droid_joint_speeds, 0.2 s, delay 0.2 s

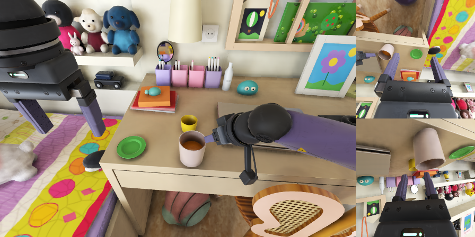R joints 87 47 -85 113 -120 60 -134, 438 -71 127, 53 33 -79, -46 89 6, 35. L joints -8 137 41 114 -41 86 -135, 282 166 298, 0 0 -100, 0 100 0, 68. Torso joints 330. Camera 134 7 445, 76 6 -65, 8 -100 0

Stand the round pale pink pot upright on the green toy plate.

[-0.01, 0.00, -0.01, -0.01, -0.04, -0.04, -0.05, 0.50, 0.00, 0.00, 0.00, 0.00, 0.00, 0.00, 0.00, 0.00, 0.000]
